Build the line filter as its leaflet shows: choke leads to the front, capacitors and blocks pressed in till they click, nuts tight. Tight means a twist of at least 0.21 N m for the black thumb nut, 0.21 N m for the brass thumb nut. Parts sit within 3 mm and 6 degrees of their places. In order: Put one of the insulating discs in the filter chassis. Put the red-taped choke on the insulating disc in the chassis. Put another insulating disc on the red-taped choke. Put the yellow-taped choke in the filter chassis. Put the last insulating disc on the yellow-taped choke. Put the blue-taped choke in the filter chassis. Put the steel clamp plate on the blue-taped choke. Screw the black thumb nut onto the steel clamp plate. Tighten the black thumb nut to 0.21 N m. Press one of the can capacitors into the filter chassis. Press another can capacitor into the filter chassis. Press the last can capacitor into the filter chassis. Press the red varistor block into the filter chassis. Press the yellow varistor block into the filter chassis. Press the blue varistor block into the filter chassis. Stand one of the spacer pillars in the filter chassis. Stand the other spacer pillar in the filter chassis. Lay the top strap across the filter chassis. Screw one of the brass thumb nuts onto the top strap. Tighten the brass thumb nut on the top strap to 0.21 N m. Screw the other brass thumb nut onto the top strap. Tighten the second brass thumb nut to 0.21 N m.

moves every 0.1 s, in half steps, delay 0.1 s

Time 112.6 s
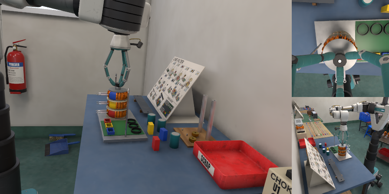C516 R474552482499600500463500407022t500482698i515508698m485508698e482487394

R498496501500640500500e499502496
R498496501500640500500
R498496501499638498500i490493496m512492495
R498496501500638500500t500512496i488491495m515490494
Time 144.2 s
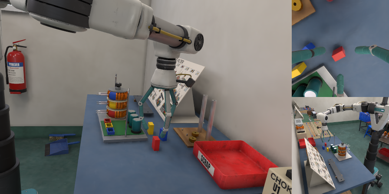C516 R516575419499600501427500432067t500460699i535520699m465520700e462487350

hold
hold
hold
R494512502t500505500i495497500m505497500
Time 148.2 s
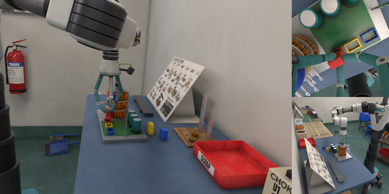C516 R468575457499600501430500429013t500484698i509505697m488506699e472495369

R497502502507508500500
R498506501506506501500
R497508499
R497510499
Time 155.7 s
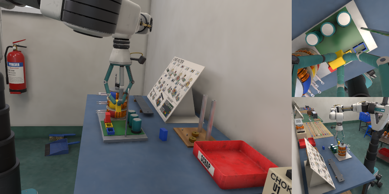C516 R477565451500600501428501430014t500485698i510506698m488507698e471489363

R470552477
R486538490
R493522497
hold
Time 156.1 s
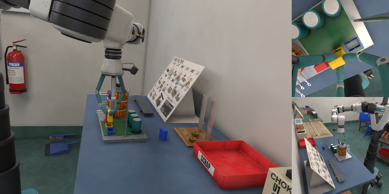C516 R472573446499600500430500429015t500485698i510506698m487507698e468491359

hold
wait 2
R497500502503498501500
R497502502506498501500
R494504502507498503500i490494496m514486493
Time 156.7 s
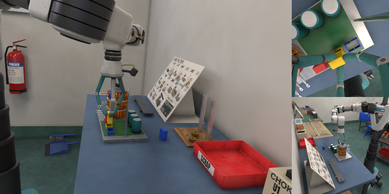C516 R472574446499600501430500429015t500485698i510506698m487507698e467491358

R493506500507498503500
R494508499
R496508501
R497510499t500512496i491495497m515487493
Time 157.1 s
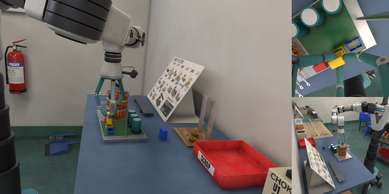C516 R471575447498600504431501428015t500484698i510505698m487506698e466491356

R498510501
R498512501
R498510501
R497510502
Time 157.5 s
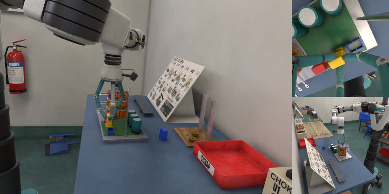C516 R471577447498600505431502428015t500484698i510505698m487506698e466492356

R497510502
R497510502
R497510502t499513496i492495497
R497510502
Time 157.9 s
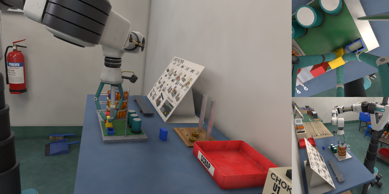C516 R471579447498600505431502428015t500484698i510505698m487506698e466493357

R496512501t499514495i489493496m518485491
Rt499516494i487492495m520484490
R498498501t499518493i484490493m521482489
Rt499518493
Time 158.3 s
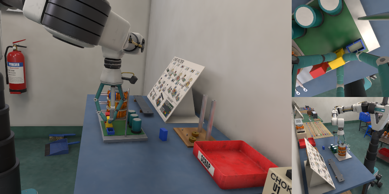C516 R471580447498600505431502428014t500485698i510505698m488506698e466493357

Rt499518494
R497498502t499518494i485491494
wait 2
Rt499512496i490494496m514488493
R498496501t500503499i498499499m503497499
Rt500499500i501500500m499500500
R498494501t500499500i501501500m499500500
R497480502t500498500i501501500m499500500
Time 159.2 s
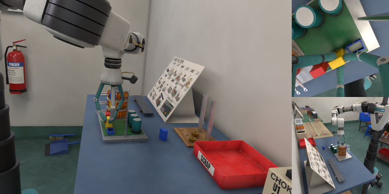C516 R471580447498600505431502428017t500484698i511506698m486507698e466493357

R499460506500502500500t500498500i502501500m499501500
R511436516500508500500t500492500i509505500m493504500
R529422531500516500500t500486501i514508501m486508500
R558424555497530499500t500482501i517510501m484509500
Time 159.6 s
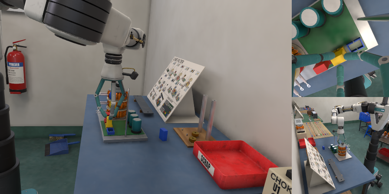C516 R472575447498600505430502429025t500479698i514508698m483509699e466492357

R582438569497542499500t500485501i515508501m487508501
R606458565496550501500t500493501i509505501
R621478545496554501500
R626492503497552499500
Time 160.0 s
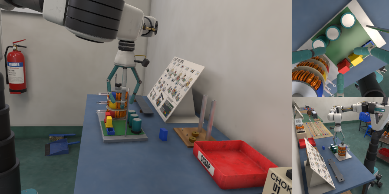C516 R484564457498600504417501445065t500460699i533519699m466519699e472491367

R626504464496548498500i501501500e502490499
R619512432498544497500t500499500
R608522420498546497500
R596538424498554497500
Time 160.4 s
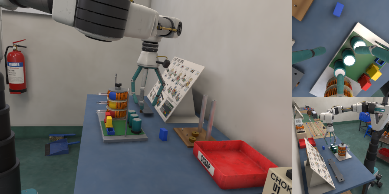C516 R503564456498600502405499468067t500460700i535520700m466520700e474490370

R580554437496562498500
R557562456496552498500
R532560476499534498500
R512540489501516497500
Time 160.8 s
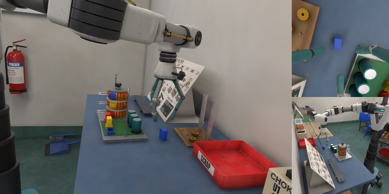C516 R520572443499600501400499502068t500459700i535520700m466520700e473492368

hold
R498504501
hold
hold
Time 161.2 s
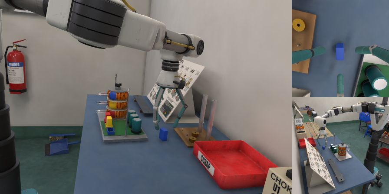C516 R522578441500600501400500509068t500459700i535520700m466520700e472494368

hold
R498510501t500506500i495497500m505497500
R498524501t500512500i490494500m510494500
R498532501t500512500i489494500m510494500
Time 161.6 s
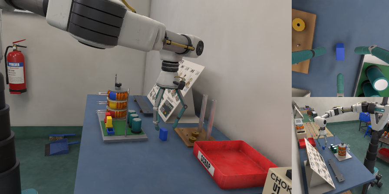C516 R522579441500600501400500509061t500463700i532519700m468518700e472494368

R500528500500498500500t500513500i489494500m511494500
R497516499t500513500i489494500m511494500
Rt500513500i489494500m511494500
R497500499t500511500i489494500m511494500
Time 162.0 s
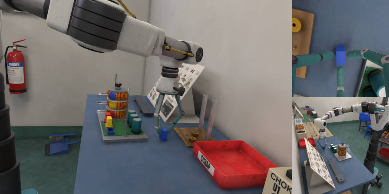C516 R523583441500600501400500508031t500479700i520512700m481511700e472496369

Rt500506500i495497500m505497500
Rt500503499i498497499m501499499
R497496499t500510496i489492495m510494495
R496480501500496500500t500517493i479487490m519489491
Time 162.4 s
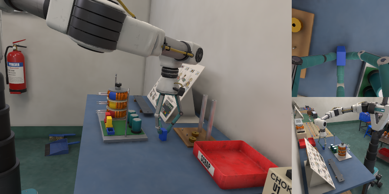C516 R523583441500600501400500508018t500486700i514509700m488507700e472496369

R493462500500488500500t500522491i473483487m525485488
R488442501500468500500i473482487
R483430500499448498500i474481487
R481418501500428500500m524486489
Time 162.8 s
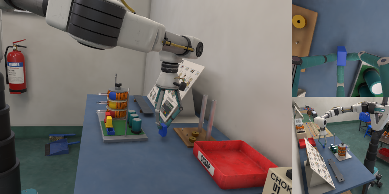C516 R522578441500600501400500498014t500488699i512510700m490506698e472494368

R477410502500414500500
R468410503498406501500
R458418502498402501500
R443428503500402500500
